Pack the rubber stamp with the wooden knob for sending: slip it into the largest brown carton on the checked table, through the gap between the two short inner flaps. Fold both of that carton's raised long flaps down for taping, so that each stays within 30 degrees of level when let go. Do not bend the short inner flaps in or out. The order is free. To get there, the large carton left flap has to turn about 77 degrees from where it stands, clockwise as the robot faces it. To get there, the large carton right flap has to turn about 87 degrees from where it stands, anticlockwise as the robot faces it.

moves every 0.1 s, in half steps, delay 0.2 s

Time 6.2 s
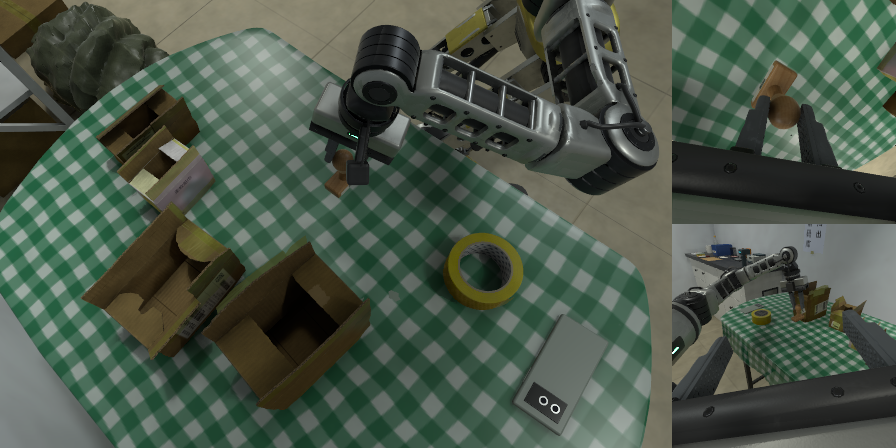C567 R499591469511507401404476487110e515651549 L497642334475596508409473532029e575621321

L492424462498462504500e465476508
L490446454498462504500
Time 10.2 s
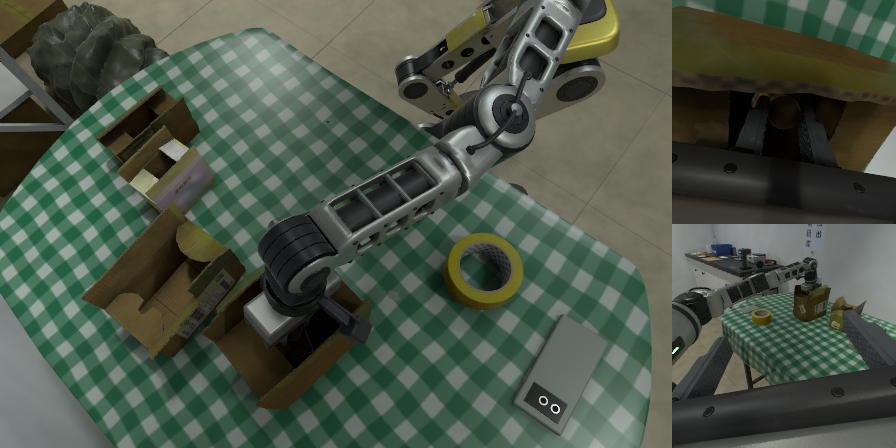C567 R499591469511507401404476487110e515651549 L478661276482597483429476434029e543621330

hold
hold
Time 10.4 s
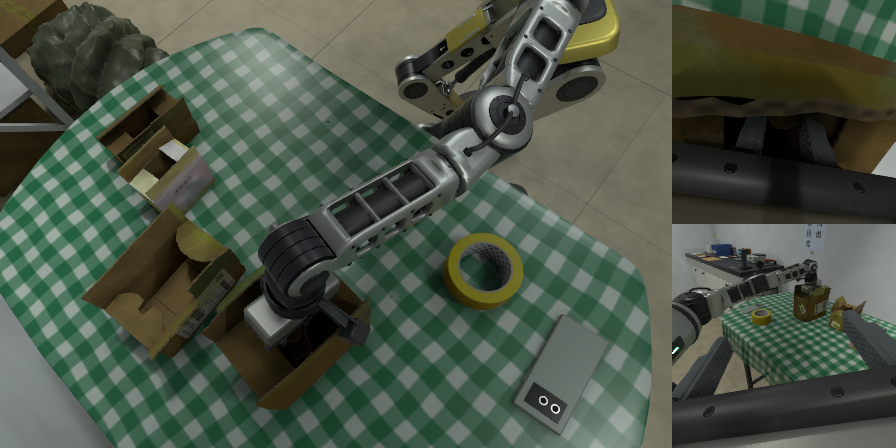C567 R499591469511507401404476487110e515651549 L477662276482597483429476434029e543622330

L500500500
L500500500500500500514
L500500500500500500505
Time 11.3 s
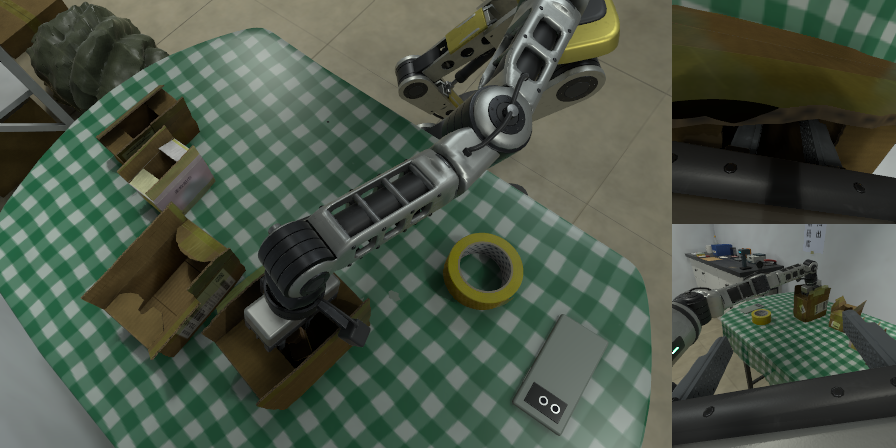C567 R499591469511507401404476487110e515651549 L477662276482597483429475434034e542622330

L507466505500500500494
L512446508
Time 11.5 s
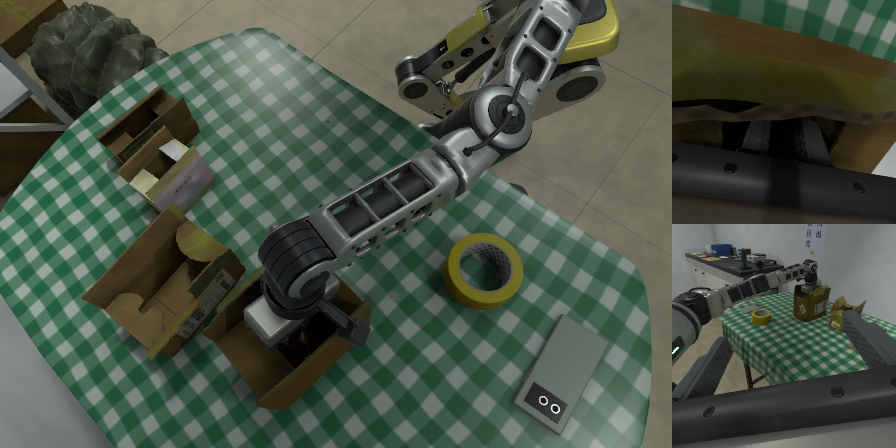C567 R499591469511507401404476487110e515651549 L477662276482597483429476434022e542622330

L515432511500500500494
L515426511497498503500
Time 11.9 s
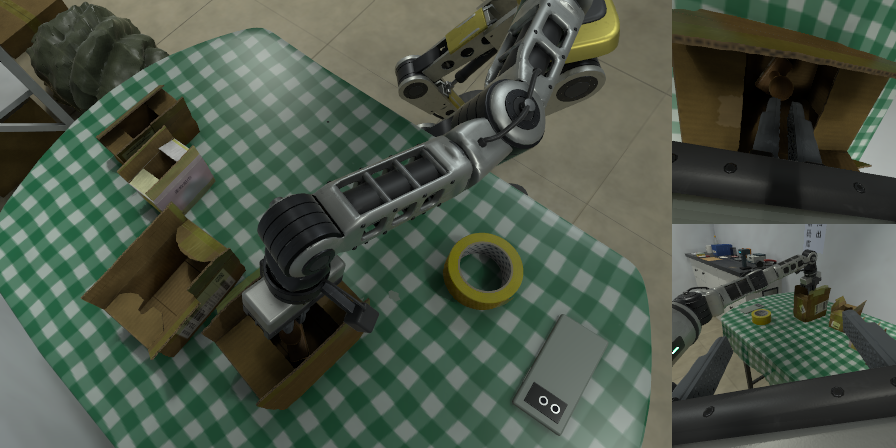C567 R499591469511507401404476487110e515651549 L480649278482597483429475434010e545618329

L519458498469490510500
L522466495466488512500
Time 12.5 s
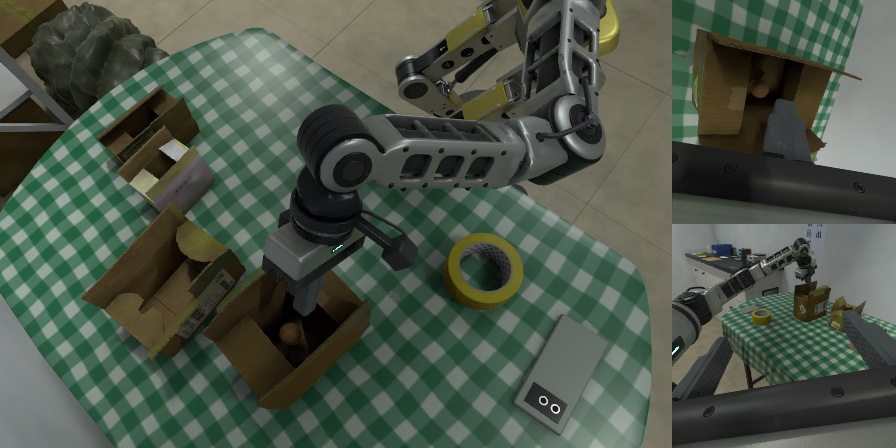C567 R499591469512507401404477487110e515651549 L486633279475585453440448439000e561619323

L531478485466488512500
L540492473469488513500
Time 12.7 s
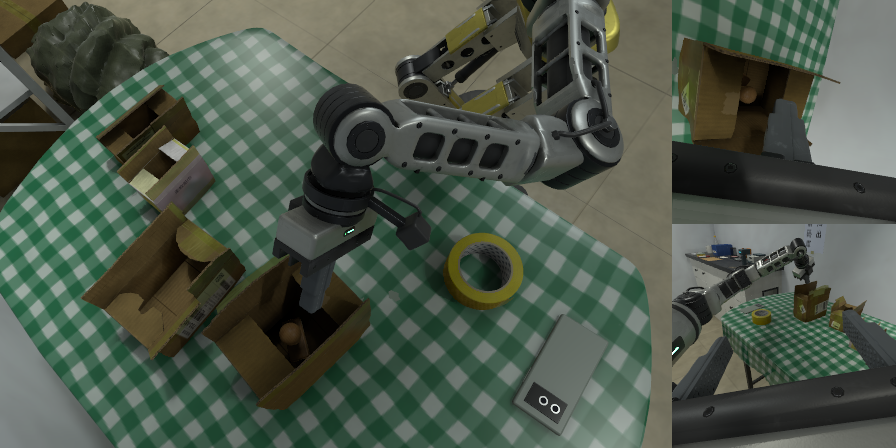C567 R499591469512507401404477487110e515651549 L489630278474576441445438444000e566620322

L546502462470490511500
L542508466474492509500
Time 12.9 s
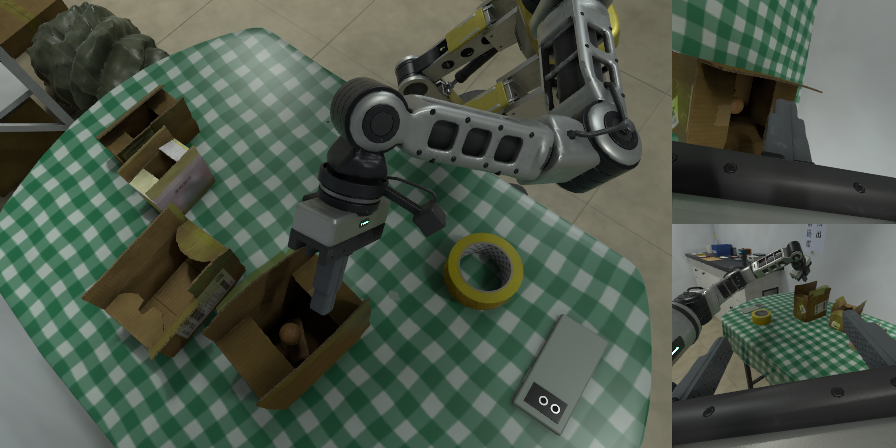C567 R499591469512507401404477487110e515651549 L493628276474567430450429450000e571621321

L531506475479494507500
L517504486490496503500
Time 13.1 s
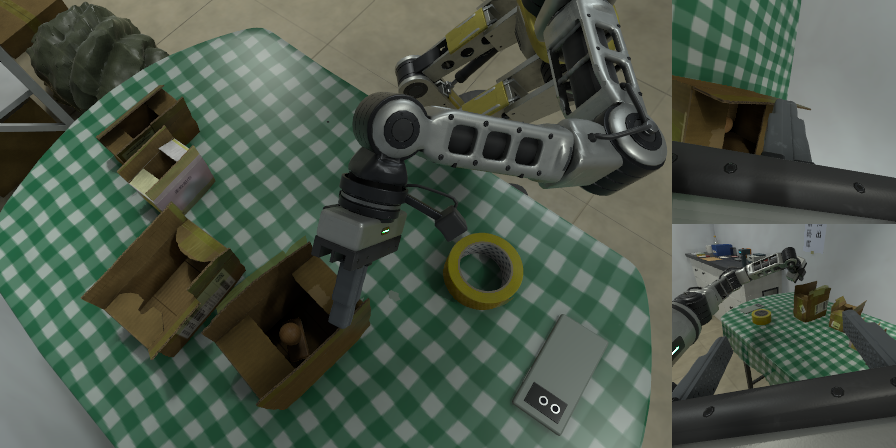C567 R499591469512507401404476487110e515651549 L498628272474558423455422457000e578622321

hold
hold
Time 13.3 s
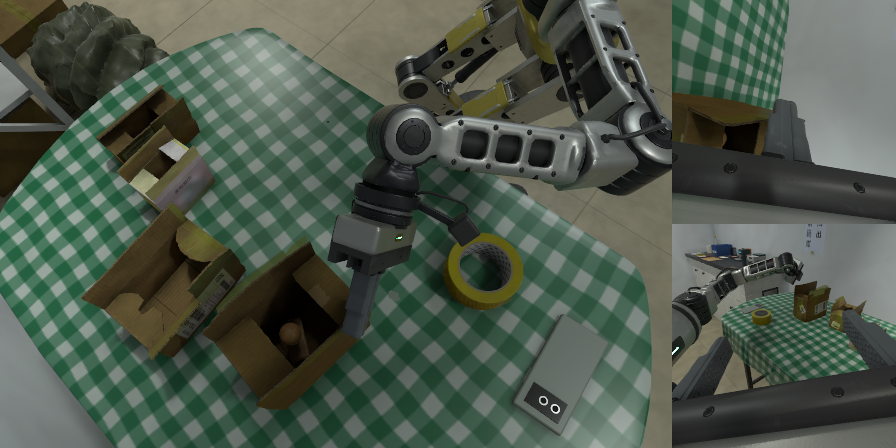C567 R499591469511507401404476487110e515651549 L501629270475552418457418461000e583622321

hold
L498518501
L495534504
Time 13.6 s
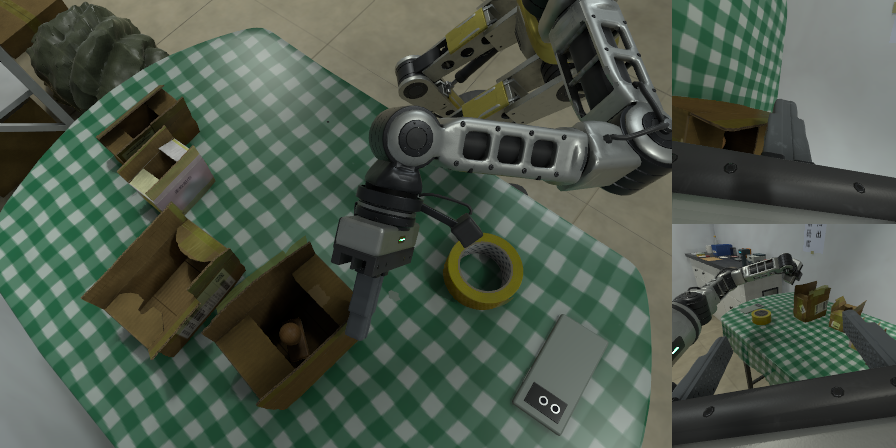C567 R499591469511507401404476487110e515651549 L501629270475552418458418461000e584622321

L487532513
L481520524
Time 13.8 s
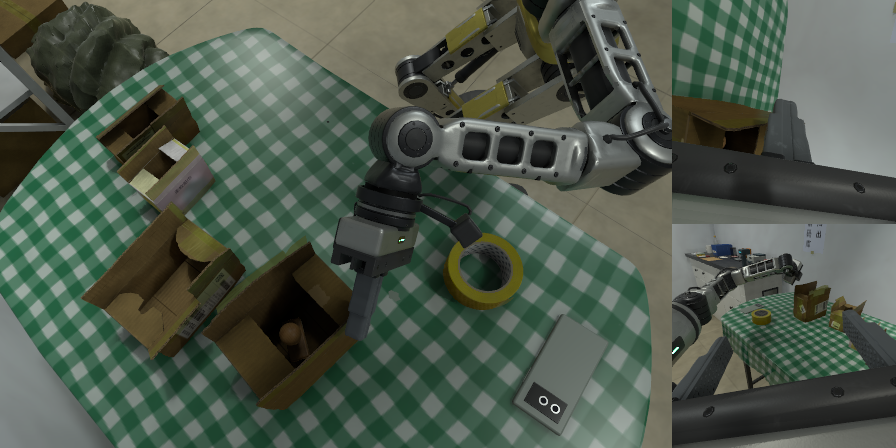C567 R499591469511507401404476487110e515651549 L501630270475552418458418461000e584622321

L476518527
L478522526
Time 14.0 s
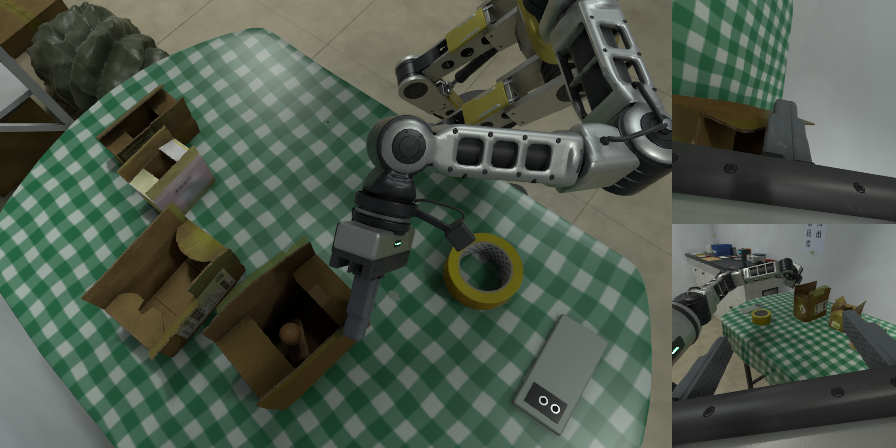C567 R499591469511507401404476487110e515651549 L500634271475552418458418461000e584622321

L479526522
L484532518
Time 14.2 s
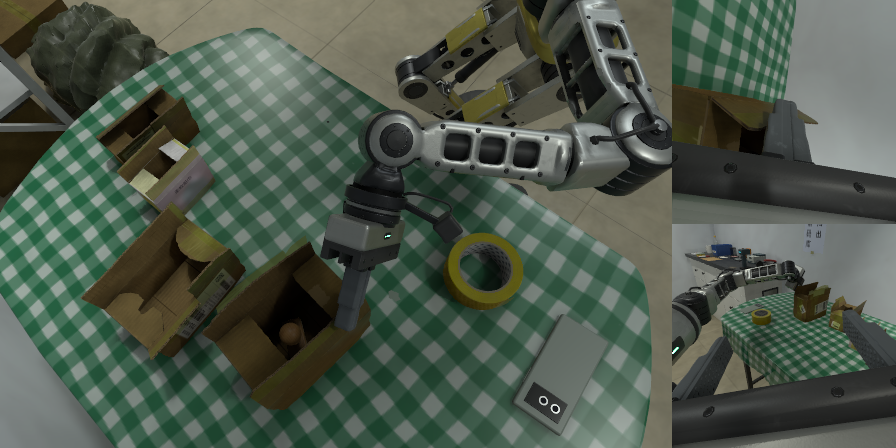C567 R499591469511507401404476487110e515651549 L497636274475552418458418461000e582622321

L489532512
L495524507
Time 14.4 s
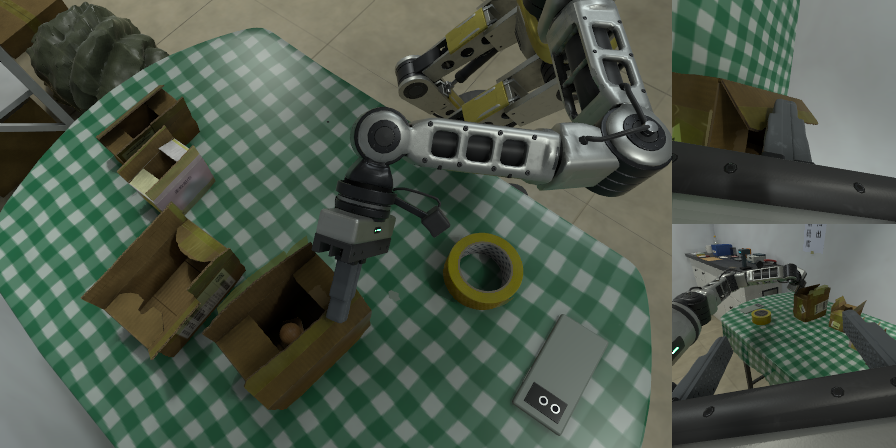C567 R499591469511507401404476487110e515651549 L495638276475552418458418461000e580623321

L497504503
L498484501501502502500
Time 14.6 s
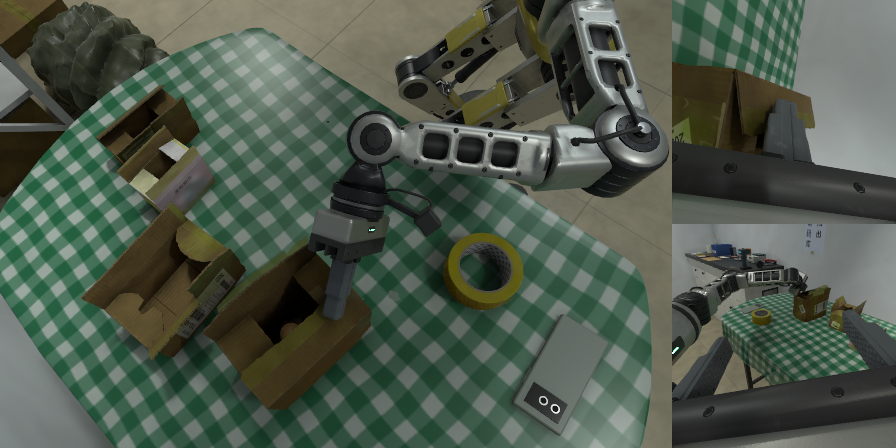C567 R499591469511507401404476487110e515651549 L494642278475552418458418461000e579623321

L497466503508514506500
L496456501513526513500
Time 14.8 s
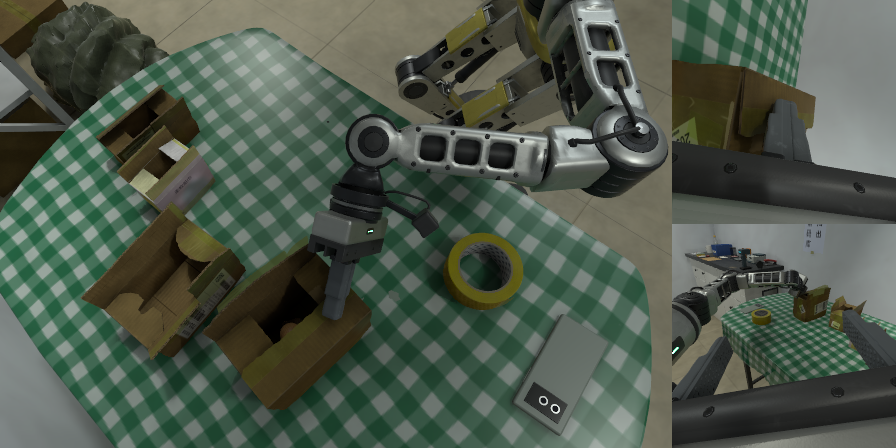C567 R499591469511507401404476487110e515651549 L493643278475552418458418461000e579623321

L491450508516532516500
L480450519517532514500
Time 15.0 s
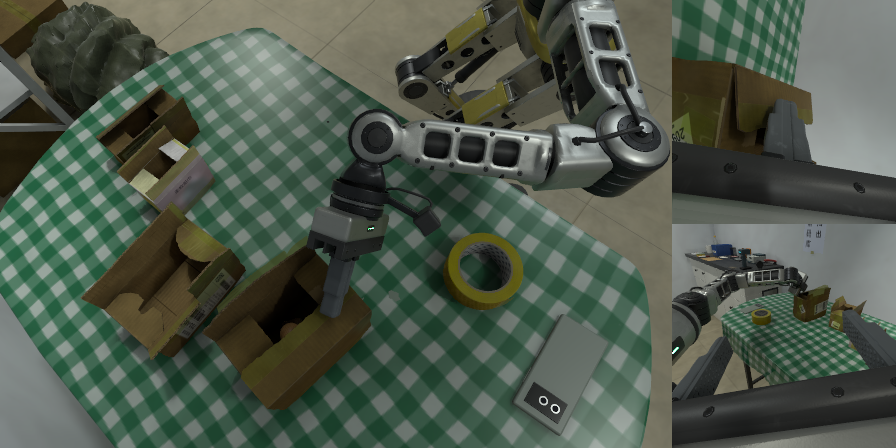C567 R499591469511507401404477487110e515651549 L493640278470553421458418461000e580623321

L459456541517532514500
L443466560517532514500
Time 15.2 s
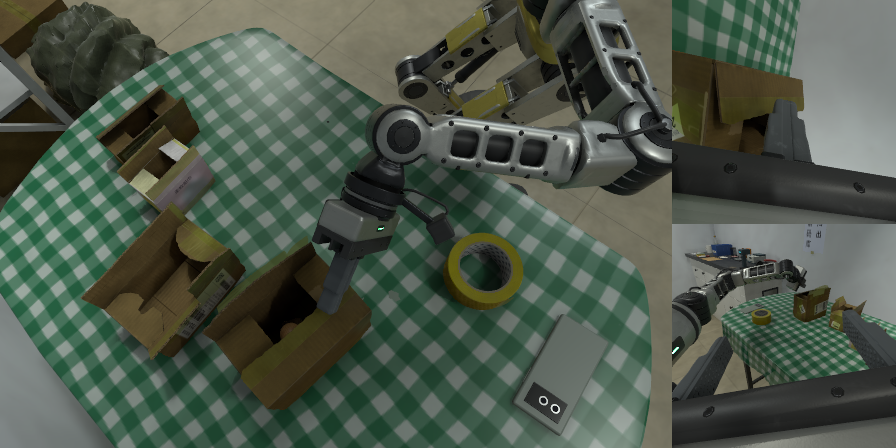C567 R499591469511507401404476487110e515651549 L492634279458555428458418462000e585622321

L444476561517532514500
L457486551517532514500
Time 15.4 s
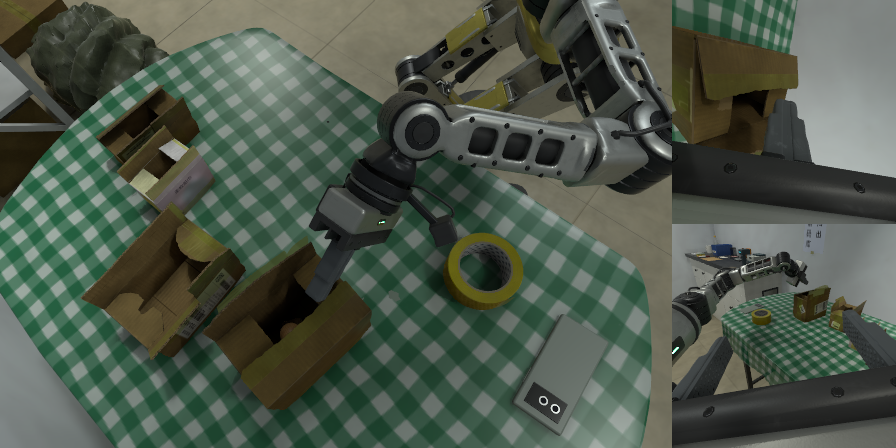C567 R499591469511507401404476487110e515651549 L488629283447557437458418461000e585622321

L466496544518532516500
L469504538518532516500
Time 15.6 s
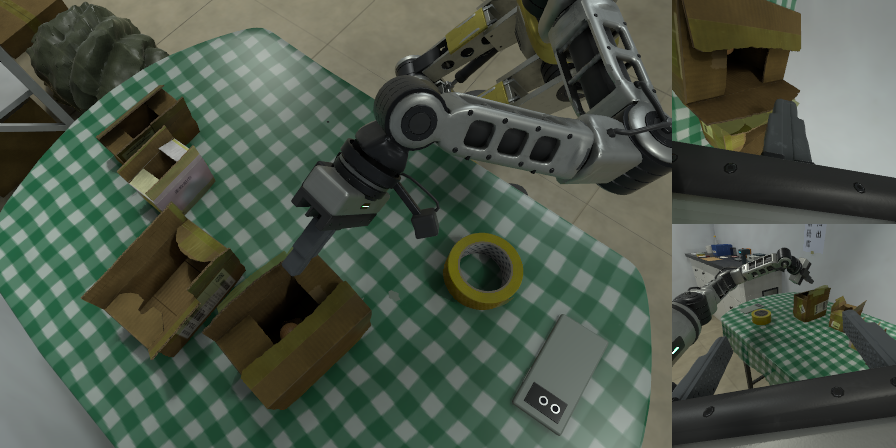C567 R499591469511507401404477487110e515651549 L481627290437557448458418461000e583622321

L479514528517532514500e518506500
Re499500498 L490520516514530514500e521510501
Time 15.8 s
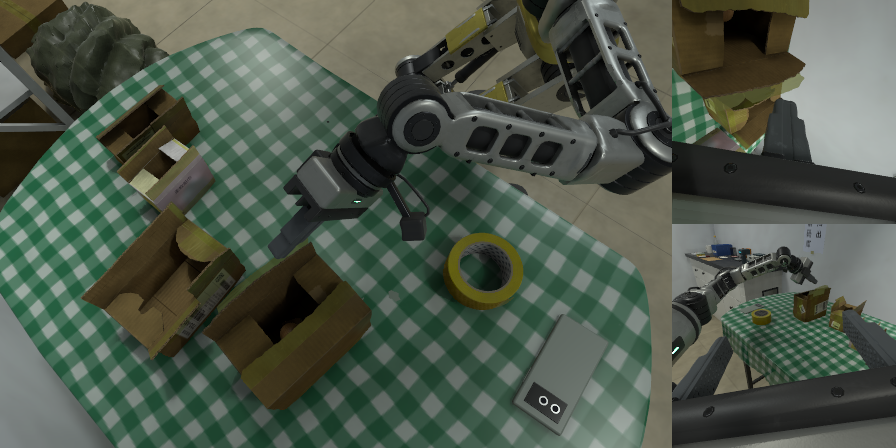C567 R499591469511507401404476487110e515651549 L477626295428556460458418461000e584622321

L498512504509518511500
hold
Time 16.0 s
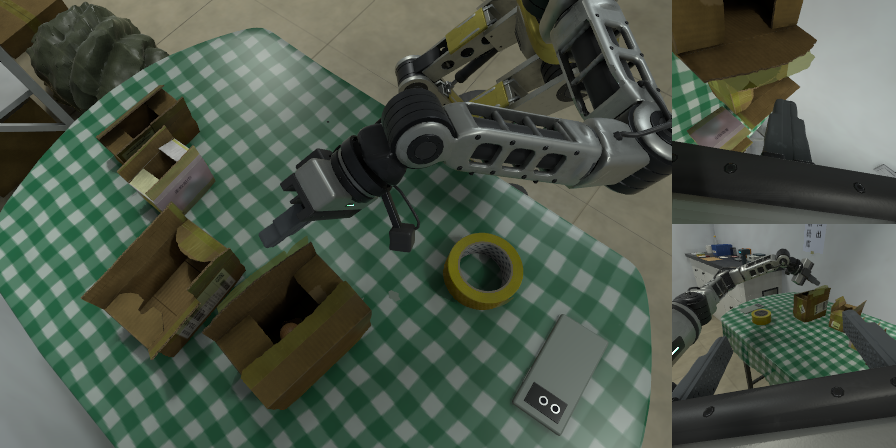C567 R499591469511507401404476487110e515651549 L475627298421554473457418461000e586622321

hold
L500500500
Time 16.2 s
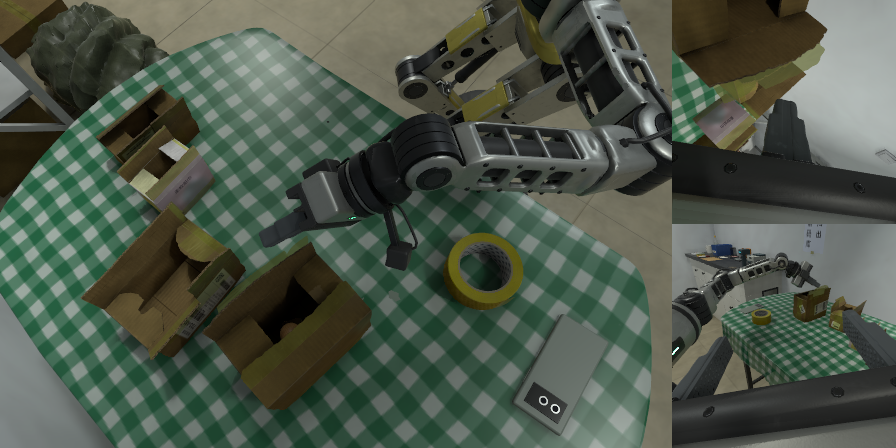C567 R499591469511507401404476487110e515651548 L474629298416551481458418461000e588623321

L500504500
L502524499
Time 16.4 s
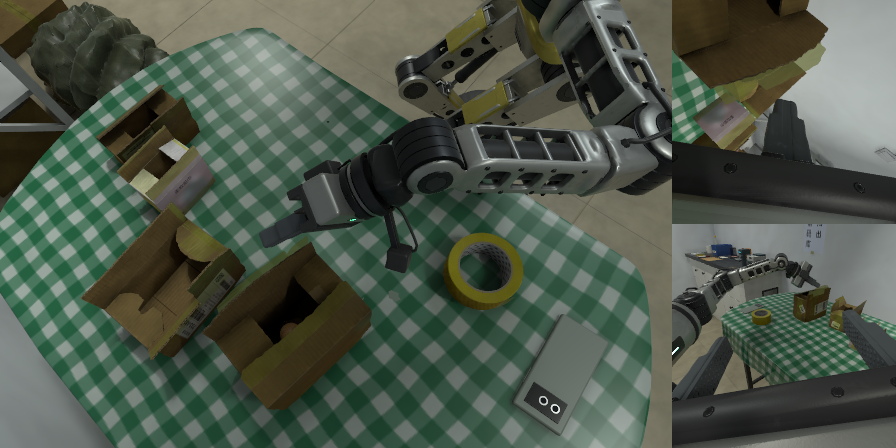C567 R499591469511507401404476487110e515651548 L474629298416551481458418461000e588623322

L505542496
L514536483
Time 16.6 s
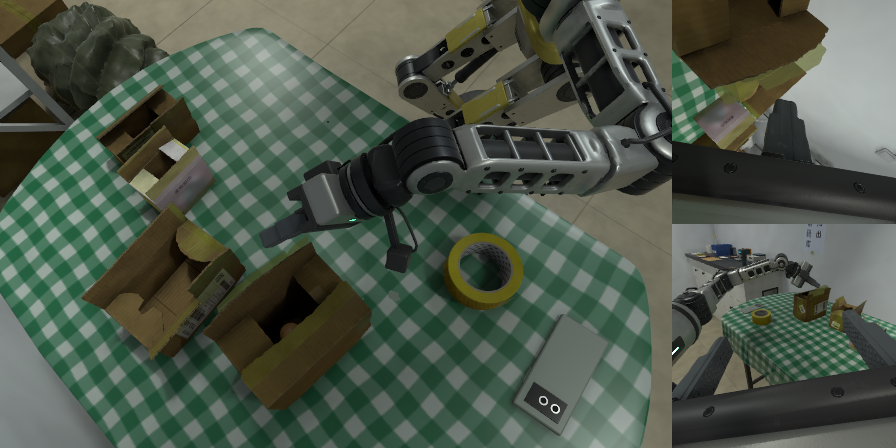C567 R499591469511507401404476487110e515651548 L474630299416551481459418461000e588623322

L524522473
L530516467
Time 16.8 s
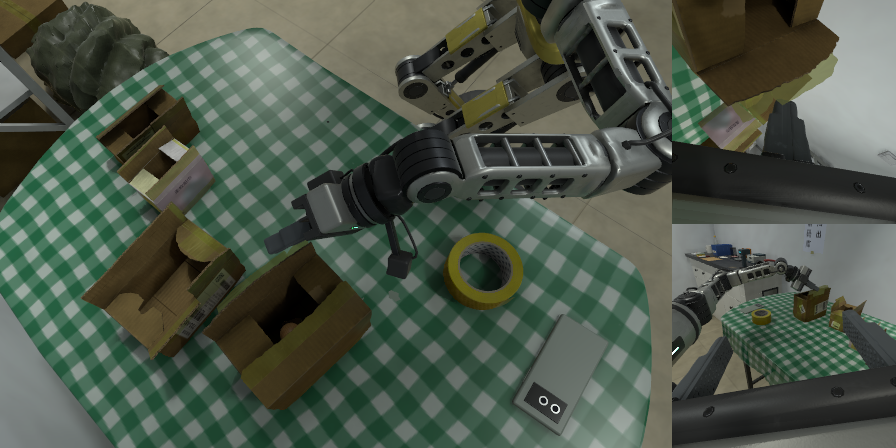C567 R499591469511507401404476487110e515651548 L475635298416551481458418461000e589623322

L529516469
L522522474
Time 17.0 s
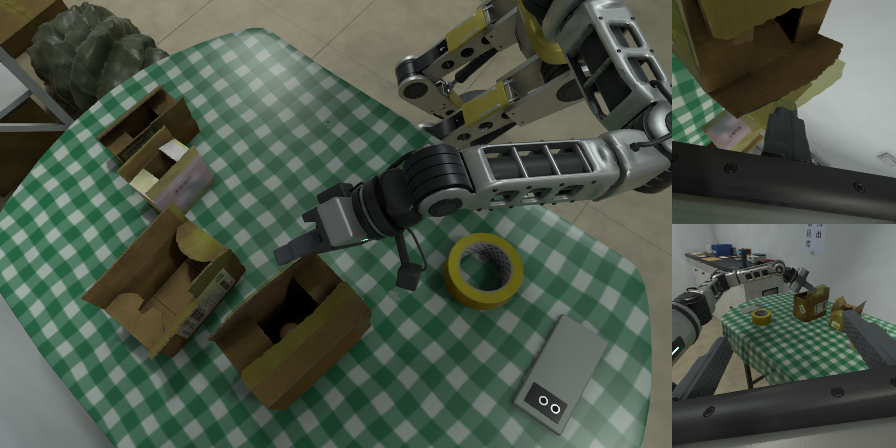C567 R499591469511507401404476487110e515651548 L478637294416551481458418461000e592623322

L516526482
L510526490
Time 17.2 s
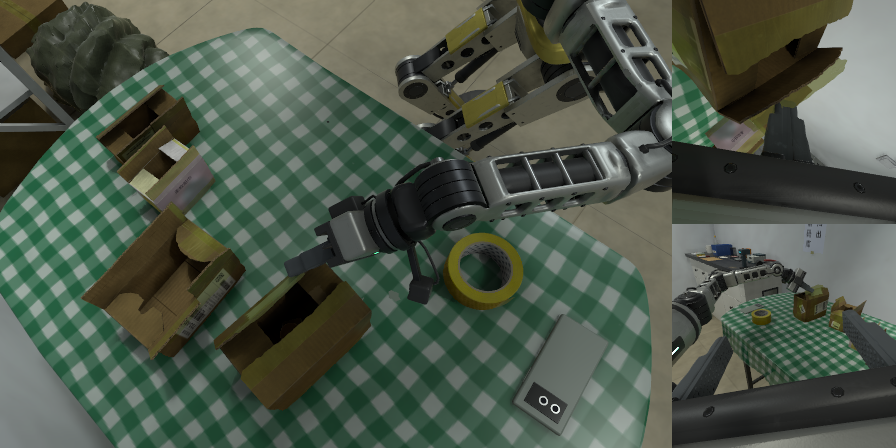C567 R499591469511507401404476487110e515651548 L481638291416551481458418461000e594624323

L503520495
L503512497
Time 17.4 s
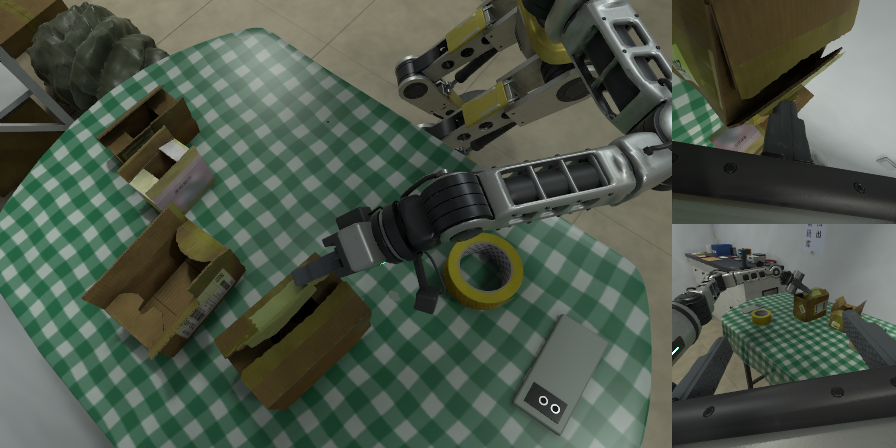C567 R499591469511507401404476487110e515651548 L483641290416551481458418461000e596624323

L502506499
hold
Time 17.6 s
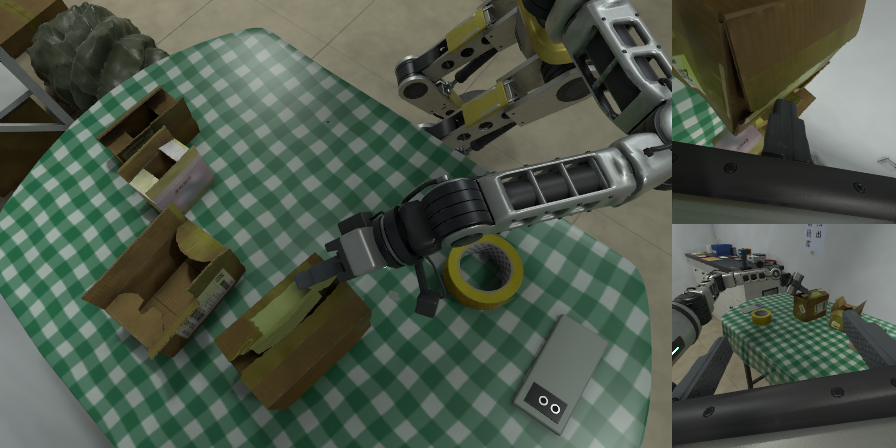C567 R499591469511507401404476487110e515651548 L483643289416551481458418461000e597624323

hold
hold
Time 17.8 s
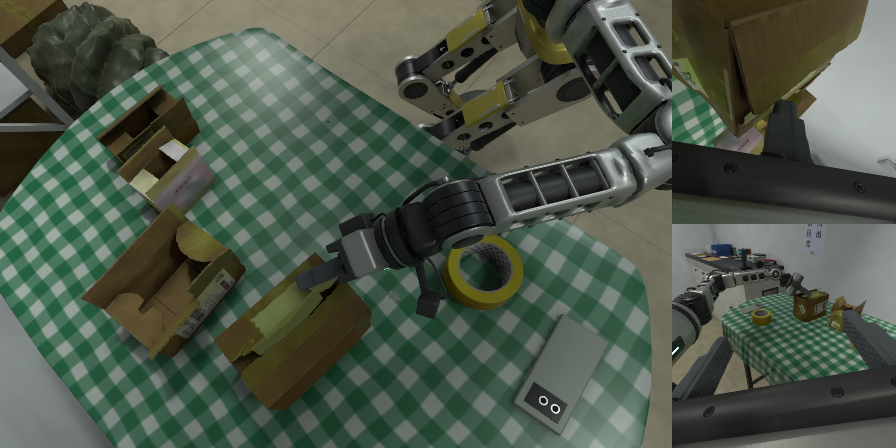C567 R499591469511507401404476487110e515651548 L483644289416551481458418461000e597624323

L507476502497496497500
L518450506496492495522
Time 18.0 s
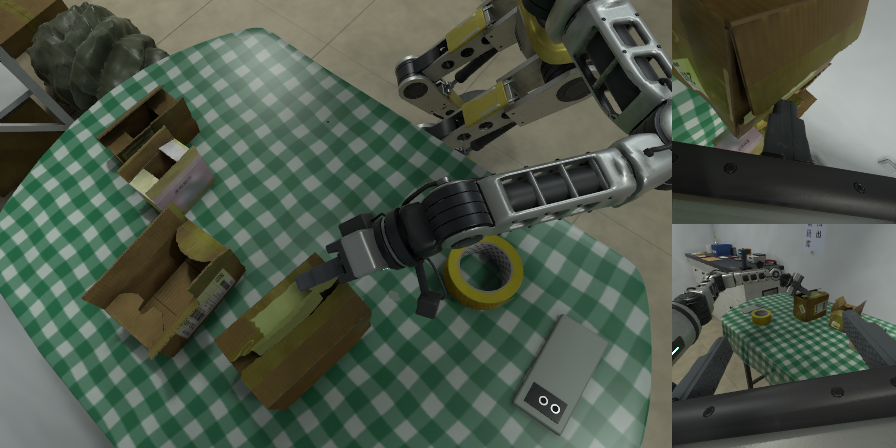C567 R499591469511507401404476487110e515651548 L483644289416551481458418461000e597624323

L532432510495488494500e514502501
L543422514492486494540e512504505
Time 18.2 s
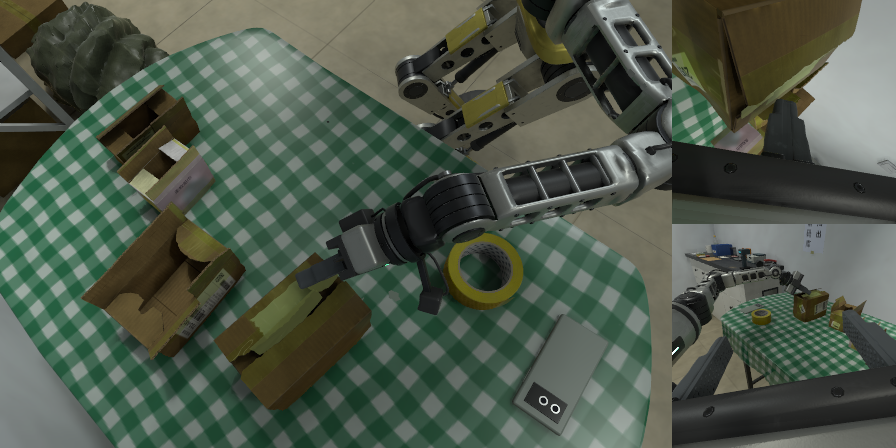C567 R499591469511507401404477487110e515651548 L484640289417552479458418461000e597624323

L552420522491484492540e514504504
L557426526491482492540
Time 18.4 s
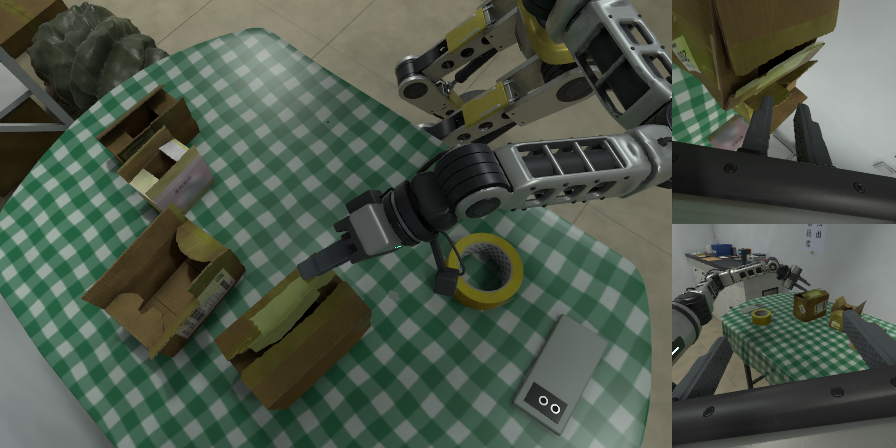C567 R499591469511507401404476487110e515651548 L488632291420554474458418461037e598624324

L557434526491482492535
L550442523491484492519
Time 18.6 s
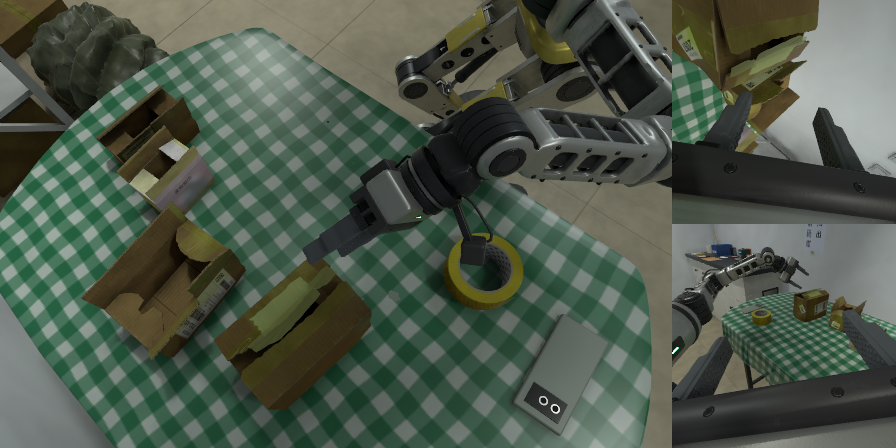C567 R499591469512507401404477487110e515651548 L494624294423555467458418461077e600624324

L536456519495488494500
L523472512496492495500
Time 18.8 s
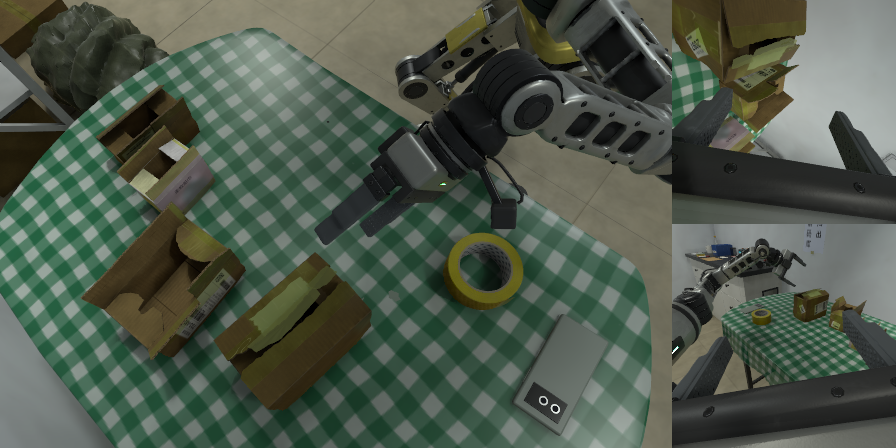C567 R499591469511507401404477487110e515651548 L500617296427556460458418461110e601624325

L509486505
hold
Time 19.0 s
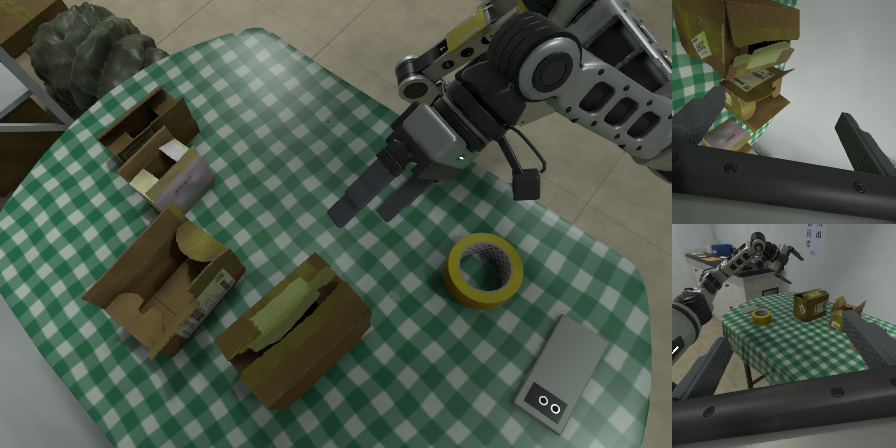C567 R499591469511507401404477487110e515651548 L504612298430556456458418461110e601623324

hold
L500502500
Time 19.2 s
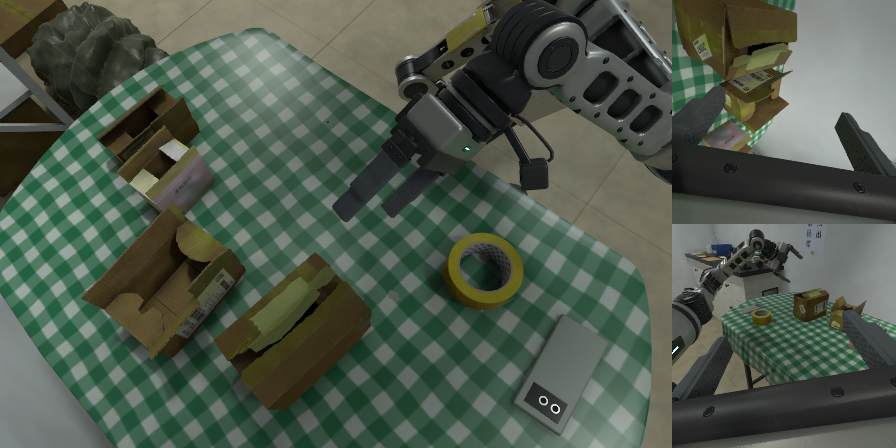C567 R499591469511507401404476487110e515651548 L505611299431557455458418461110e601623324

hold
hold
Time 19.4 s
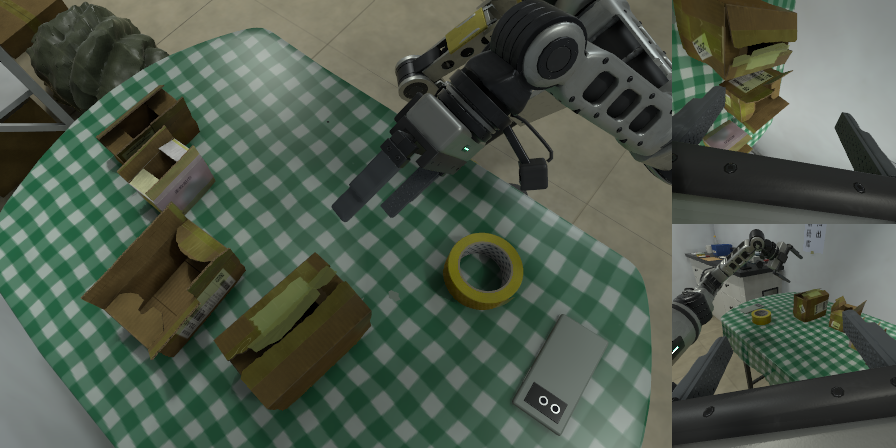C567 R499591469511507401404476487110e515651548 L505611299431557455458418461110e600623324

hold
hold
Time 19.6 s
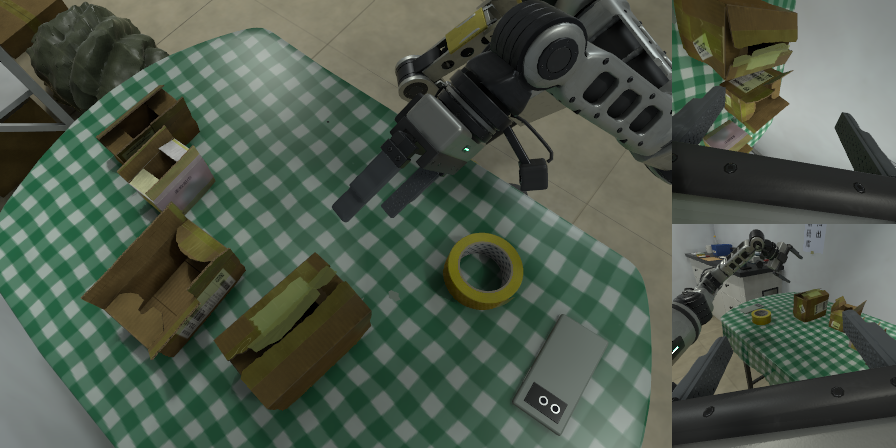C567 R499591469511507401404476487110e515651548 L505611299431557455458418461110e601623324

hold
hold
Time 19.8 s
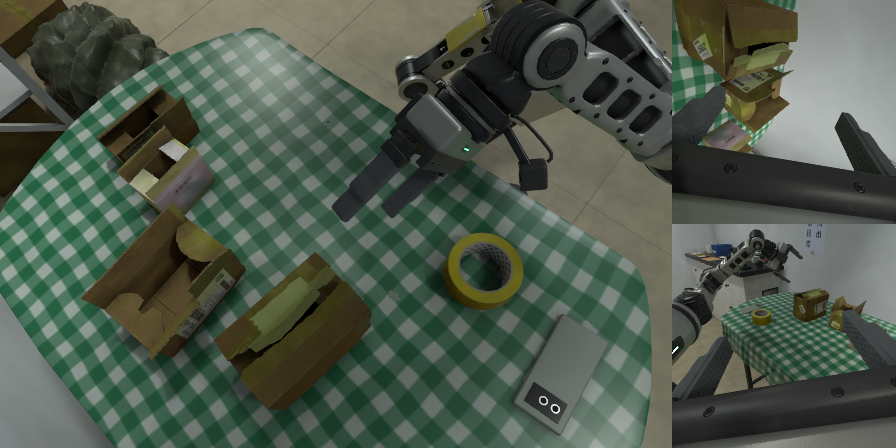C567 R499591469511507401404476487110e515651548 L505611299431557455458418461110e601623324

hold
hold
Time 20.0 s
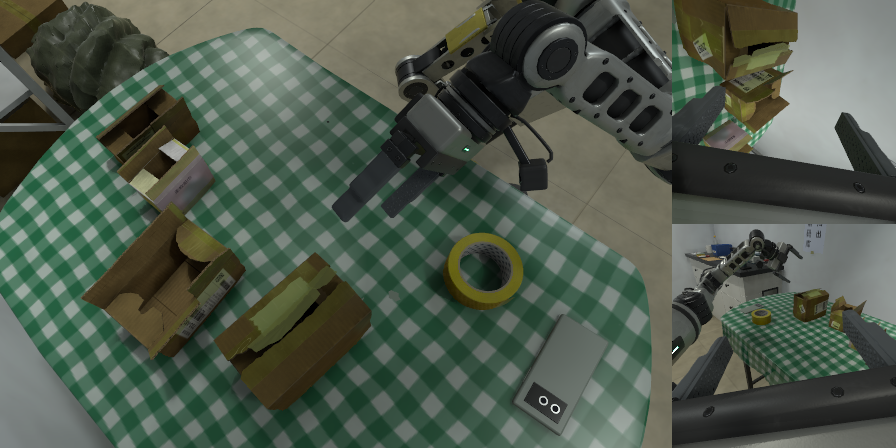C567 R499591469511507401404476487110e515651548 L505611299431557455458418461110e601623324

done
